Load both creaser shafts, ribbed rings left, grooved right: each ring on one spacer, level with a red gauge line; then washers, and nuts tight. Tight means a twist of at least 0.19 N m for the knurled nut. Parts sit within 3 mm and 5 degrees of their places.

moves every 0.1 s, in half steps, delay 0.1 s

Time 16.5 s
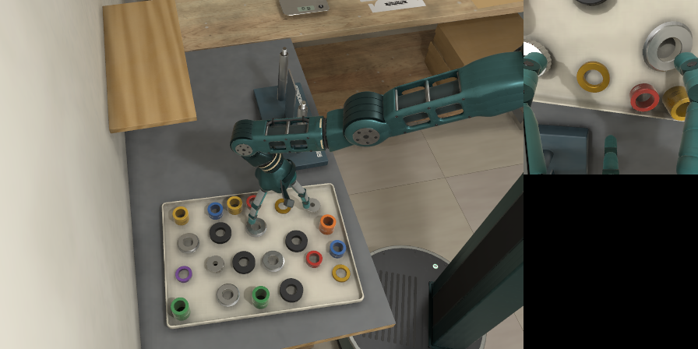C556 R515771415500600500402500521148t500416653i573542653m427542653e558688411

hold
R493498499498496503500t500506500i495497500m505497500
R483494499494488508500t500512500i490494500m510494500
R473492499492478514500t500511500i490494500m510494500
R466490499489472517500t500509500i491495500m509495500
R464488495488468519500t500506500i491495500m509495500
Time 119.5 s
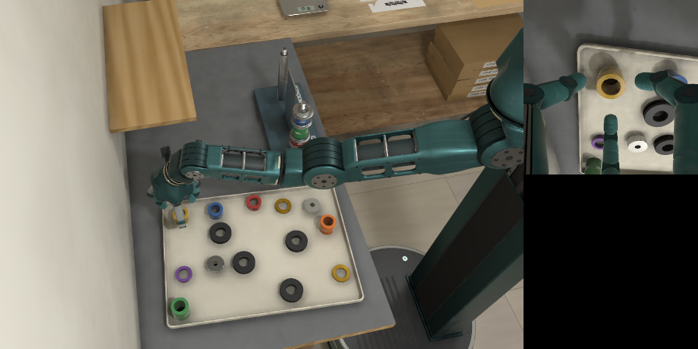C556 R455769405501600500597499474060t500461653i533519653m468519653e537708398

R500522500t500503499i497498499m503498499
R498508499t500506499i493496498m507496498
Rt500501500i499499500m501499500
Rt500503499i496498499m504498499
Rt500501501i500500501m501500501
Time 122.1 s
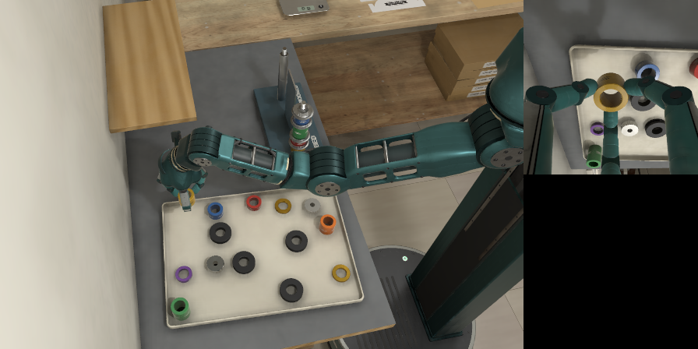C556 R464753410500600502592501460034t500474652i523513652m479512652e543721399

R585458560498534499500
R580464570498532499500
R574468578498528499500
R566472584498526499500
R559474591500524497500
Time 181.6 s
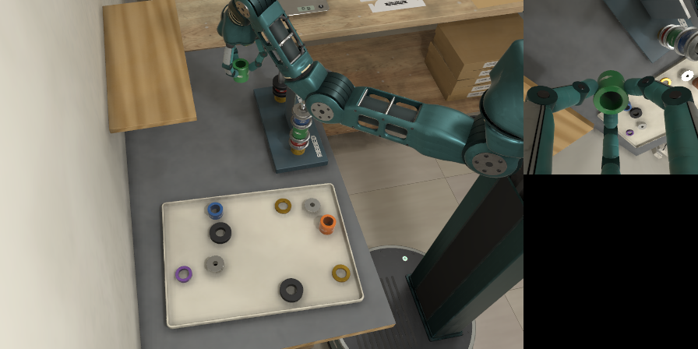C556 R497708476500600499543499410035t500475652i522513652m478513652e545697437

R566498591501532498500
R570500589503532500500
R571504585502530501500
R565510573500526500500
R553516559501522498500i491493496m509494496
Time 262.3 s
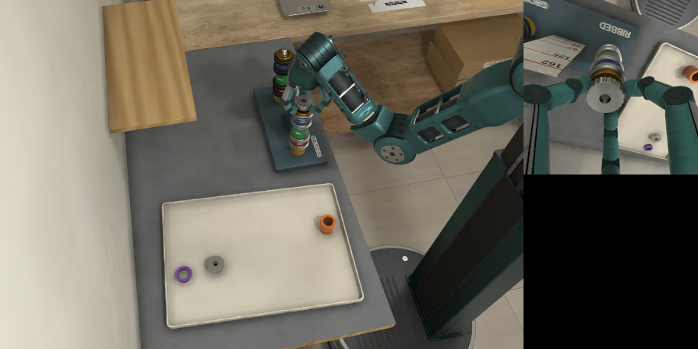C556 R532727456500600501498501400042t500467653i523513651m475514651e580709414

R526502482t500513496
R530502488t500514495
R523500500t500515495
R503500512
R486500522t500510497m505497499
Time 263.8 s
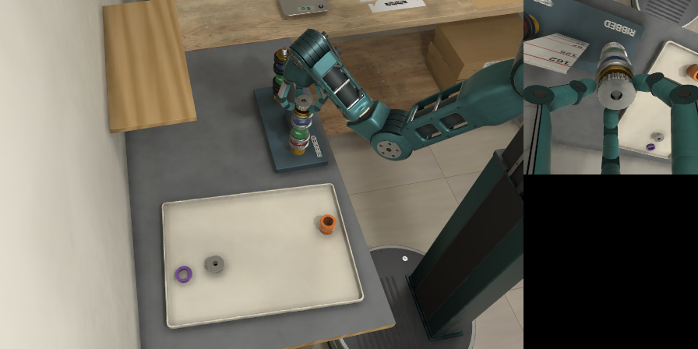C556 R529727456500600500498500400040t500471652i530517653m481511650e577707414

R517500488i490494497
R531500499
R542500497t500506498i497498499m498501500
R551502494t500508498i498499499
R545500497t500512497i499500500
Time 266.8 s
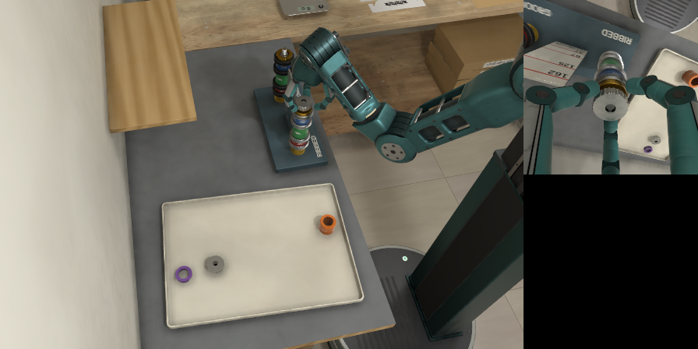C556 R534727460500600500499500400042t500477650i525514652m468518653e580708416

R483498492t500494502m509495497
R486498472i495497499m506497498
R480500464i493496498
R471502465i491495498m503498499
R479500468i490495497m498501501
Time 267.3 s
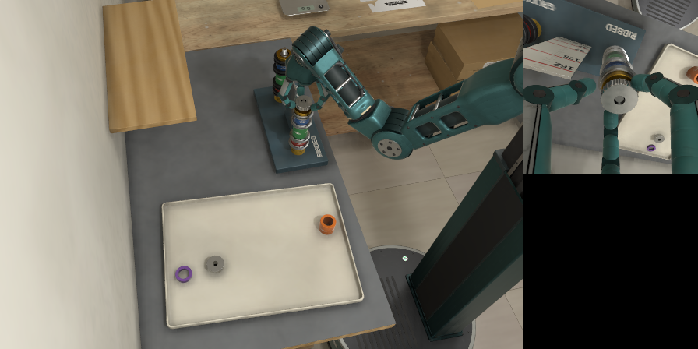C556 R530727458500600500499500400041t500472652i531518653m480512650e577707415

R498500476i490494497m496503502
R519500489i492495497
R534500499m497502501
R545502497t500506498
R549502492t500509497i498499499
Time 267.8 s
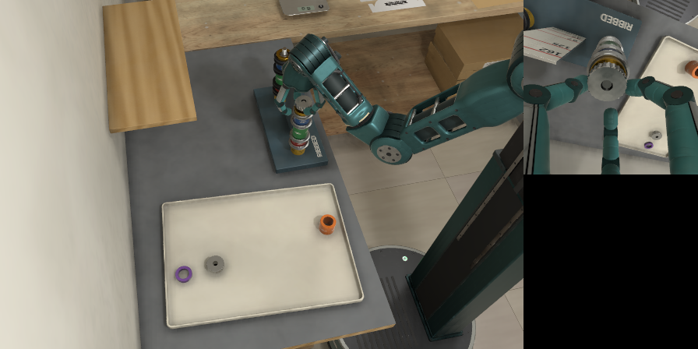C556 R529727454499600501499501400042t500465653i522513651m476514652e579708413

R539500495t500512497i502501501
R524500506t500513496i504502502
R501500516t500511497i504503502
R483502522
R483502522m505497498
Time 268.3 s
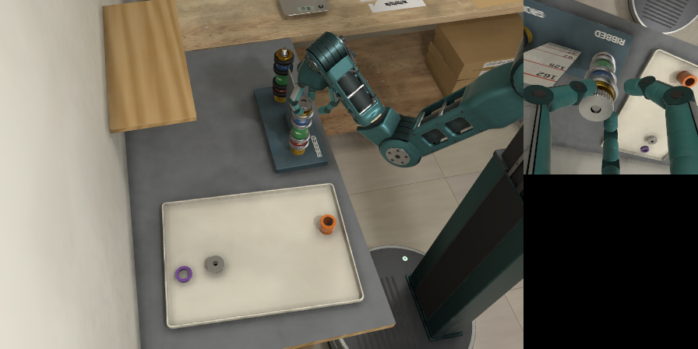C556 R537727456500600500499500400041t500474650i524514652m471517653e582709414

R487500517m507496498
Rt500502499m509495497
Rt500501500m510494497
Rt500499500m511494497
Rm511494497
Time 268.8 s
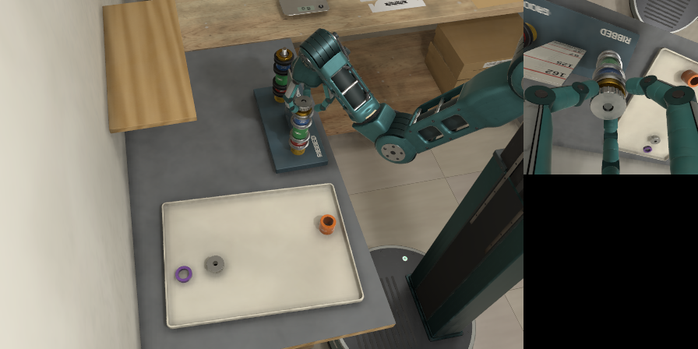C556 R535727458500600500499500400041t500475650i524514652m470517652e581709415

R501498511t500498501m511493497
R498498526m512493496
R493498532t500498501m513493496
R486500522t500498500m514492495
R483500502t500498500m513492495
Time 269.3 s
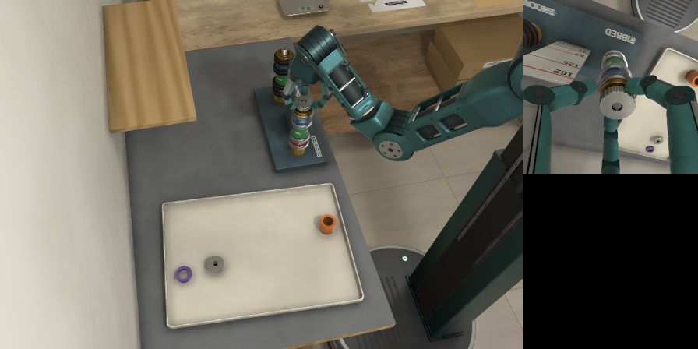C556 R533727462500600500499500400043t500473651i527515652m473516652e579707417

R485498483i497498499m511494496
R482500471i494496498
R476500466i492495497
R478500463i489494496m504498498
R490500470i488493496m497502501
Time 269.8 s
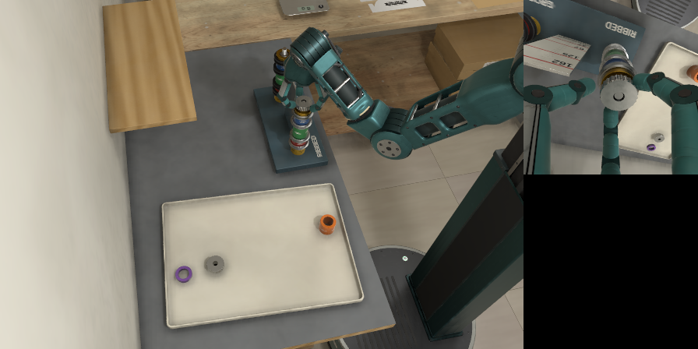C556 R529727457500600500499500400039t500471651i531518653m484509648e577707415

R509502482i489494497m492504503
R530502498t500504499m492505503
R542502502t500506499
R549502495t500508498i498499500m497502501
R545502494t500511497i499499500
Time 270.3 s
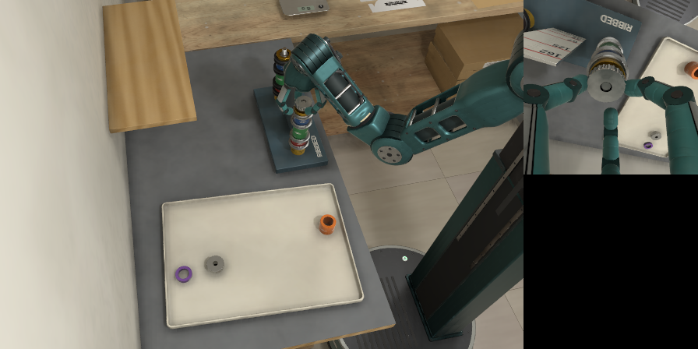C556 R531727455499600501499501400042t500464653i521512650m477514651e579709413

R532502502t500513497i503502501
R509502512t500512497i505503501
R487502520t500508498i505503501
R478502531m505497499
R478500541t500503499i501501501m507496498
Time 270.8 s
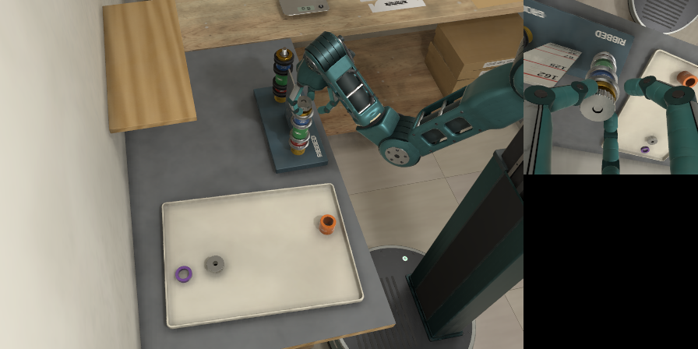C556 R537727457500600500499500400043t500475651i524514651m469518653e581709415

R481500538t500501499m509495497
R480500523t500496501m510494497
R483498499t500494502m510494497
R487498477i496498499
R481500465i494496498
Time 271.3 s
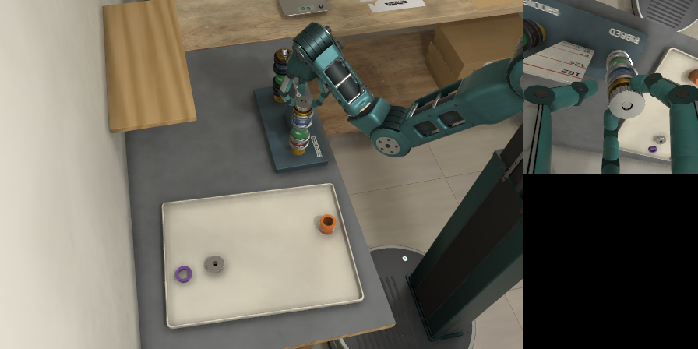C556 R532727462500600500498500400042t500473651i530517653m477513651e578707417

R472500461i492495497
R474500468i491495497m500500501
R490500474i490494497m496502502
R511500486i490494497m495503501
R530502498t500503499
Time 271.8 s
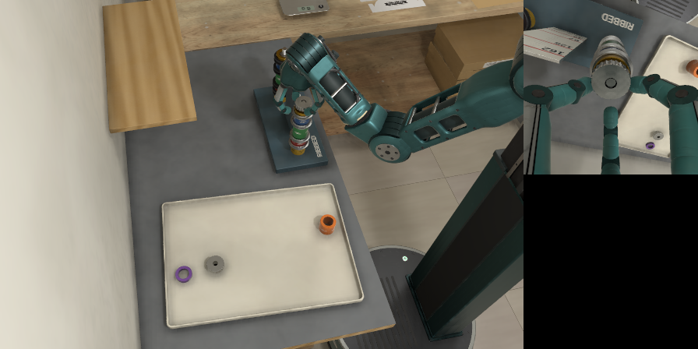C556 R528727454500600501499501400040t500468653i524514651m478513651e577707413

R541502499m498501500
R551502494t500507498i498499499
R548500494t500510497i499499500
R532500502t500513496i503502501
R507500513t500511496i504502501
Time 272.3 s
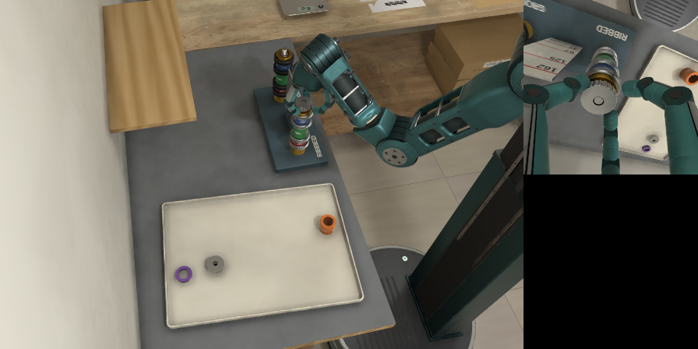C556 R537727455499600500499500400041t500468652i521512650m474515652e583710413

R487502523t500507498i504502502
R478502531i503501501m505497499
R478500541t500502500m507496499
R481500538t500501500m509495498
R480500523t500497501m510494497
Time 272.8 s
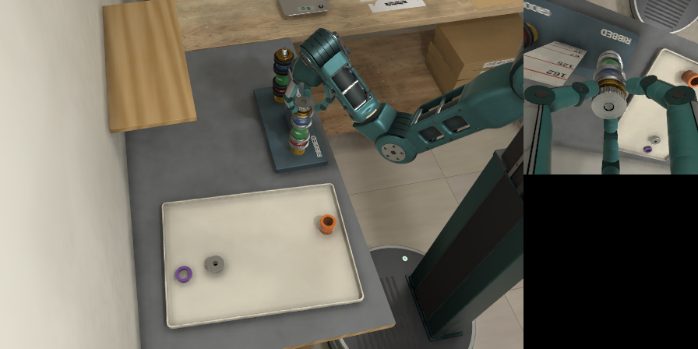C556 R534727461500600500499500400042t500476650i525514652m469518653e580708417

R483498499t500495502m510494497
R486498476
R481500465i494496499
R474502462i492495498
R476500466i490494497m500500499
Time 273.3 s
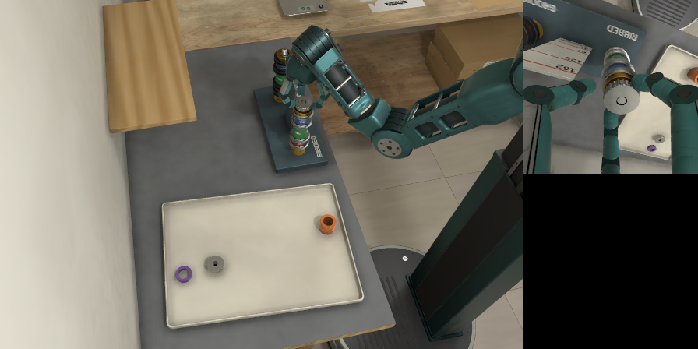C556 R530727459500600500499500400042t500472652i531518653m479512650e577707415

R491500473i489494497m496502501
R509500485i491495497
R528500496i494496498
R540502498t500506498m498501501
R549502492t500508497
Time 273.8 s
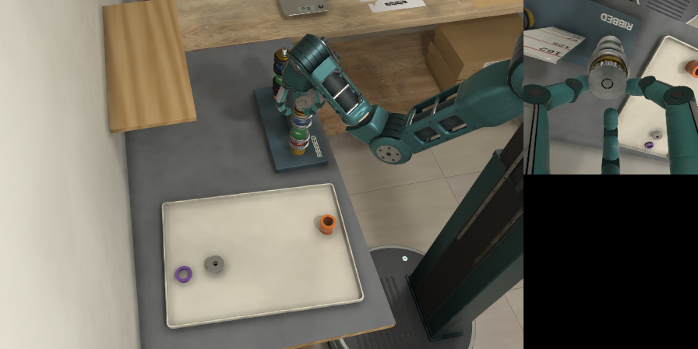C556 R530727455499600501499501400042t500465653i522513651m476514651e580709413

R545500491t500511496i498499499
R532500502t500513496i503502501
R510500513t500513497i505503502
R488500521t500509498
R478500531
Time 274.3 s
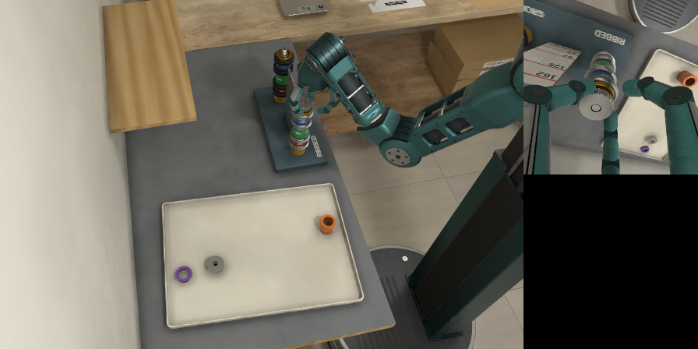C556 R537727456500600500499500400041t500474651i523513651m471517653e582710414

R479500540m507496498
R483502535t500502499m509495497
R483500519t500496501m510494497
R484500498t500494502m509495497
R486498479i497498499
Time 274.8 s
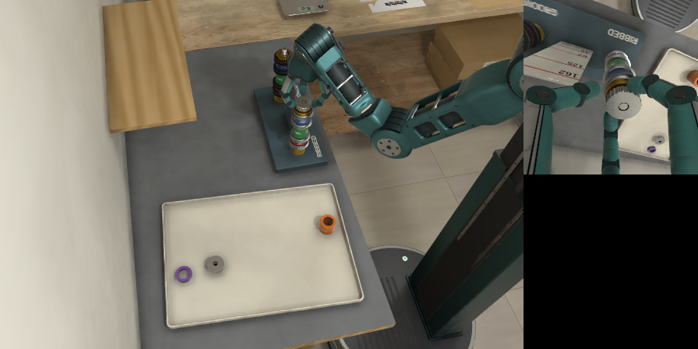C556 R532727462500600500498500400041t500475650i529517653m475515652e578707417

R488500473t500497501i495497498
Ri493496497
R492502491i492495497
Ri491495497m501500500
Ri490494497m497501501
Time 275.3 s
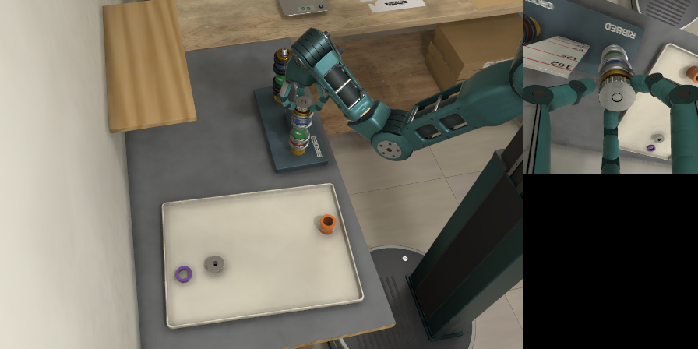C556 R531727458500600500499500400041t500471651i530517653m479512650e578707416

R491498495m496502502
R478498486i489494497
R477498477i488493497
R488500476i487493496m499501500
R508500483i488493496
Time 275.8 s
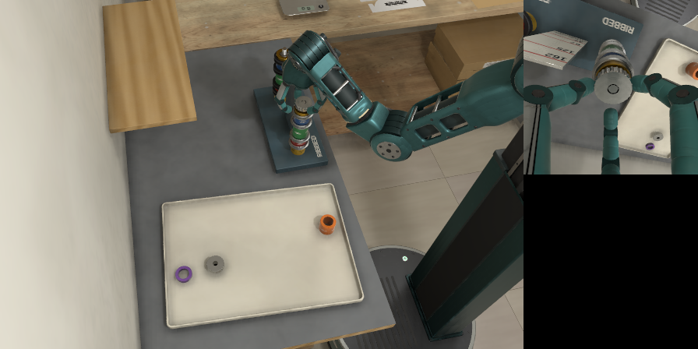C556 R529727455500600500498500400043t500469652i526515652m476514652e577707414

R524500496t500504499
R537502498t500507498
R548502494t500509498i495497498
R535502497t500512497
R503500510t500514497i503502501
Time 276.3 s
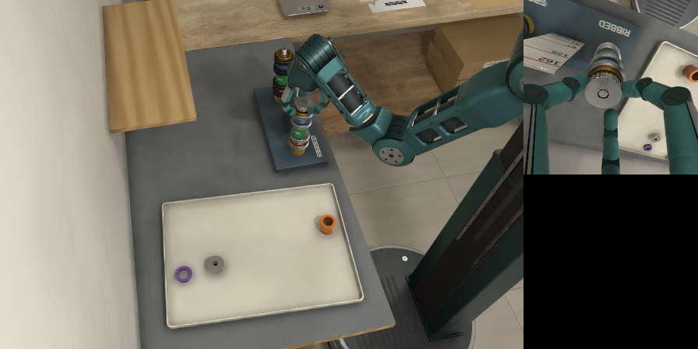C556 R534727455499600501499501400040t500463653i518510649m475514652e582710413

R483500515500480500500t500513496i507504502
R483500509500442500500t500510496
R489500501500414500500t500508497i505503502
R497500498500406500500
R501498496502426501500
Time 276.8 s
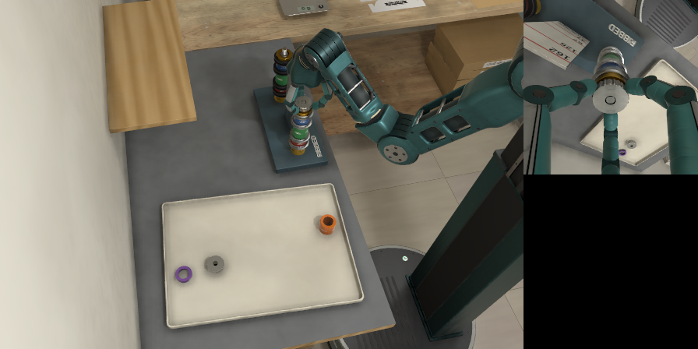C556 R532727458500600500542500409040t500474651i525515652m475515652e585711415

R504498495502462501500t500504499
Rt500503499
Rt500503499
Rt500503499
Rt500498501i496498500m503498501
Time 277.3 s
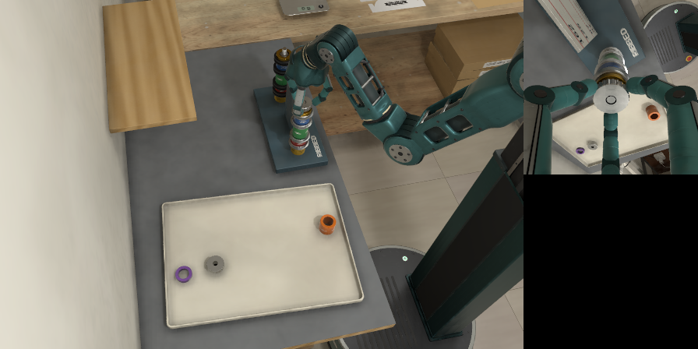C556 R532727458500600501563501422040t500474651i525515652m475515652e586711415

R501500496t500497502m507496501
Rt500497501i499500500m503498500
Rt500504499i495497498m503498498
R500502500500518500500t500513495i486492493m512493493
R499500502500550500500t500517494i481489491m516490492
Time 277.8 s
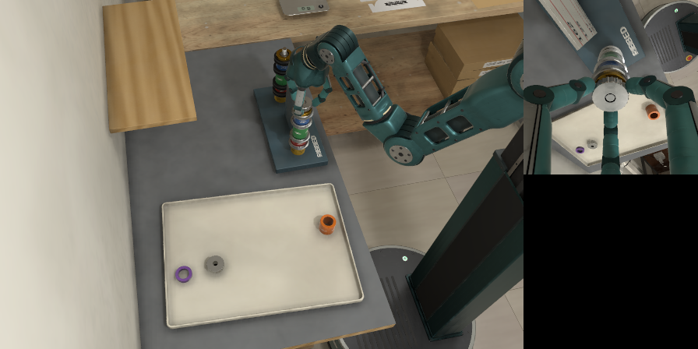C556 R533727457500600501562501422038t500472652i524514652m478513652e586711415

R500500500499574502500t500515494
R501498498500582500500t500516493i480488490m518489491
R500498497500566500500t500518492i478486488m520488489
R498498499500534500500t500520491i477485487m523486487
Ri476485486m522486487
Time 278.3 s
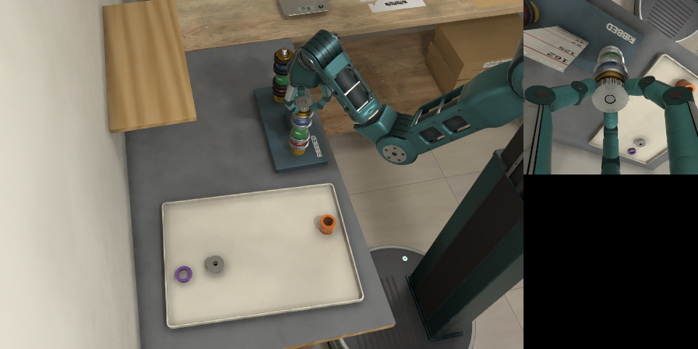C556 R532727457499600500512500401035t500473652i523513652m479512651e581709414

Ri476484486m521487488
Ri476484486m520487488
R502500501500508500500i476484486m520487488
R502500501500518500500i477484486m520487488
R502500501500520500500i477484486m520487488
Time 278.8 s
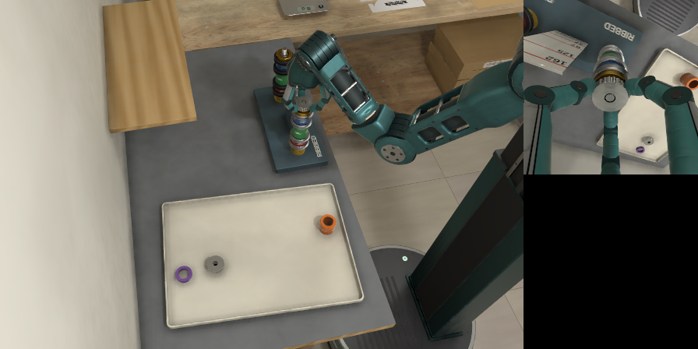C556 R532727457499600501504501400035t500473652i523513652m480512651e580709414

R504500501i476483486m520487488
Rt500521490i475482486m519487489
Ri475482486m519487490
Ri475481486m519487490
R506498499t500511496i487490494m510493495
R506496499t500499500i499500500m501500500
R502484497i501500500m499500500
R496466495500498500500t500499500i501501500m499500500
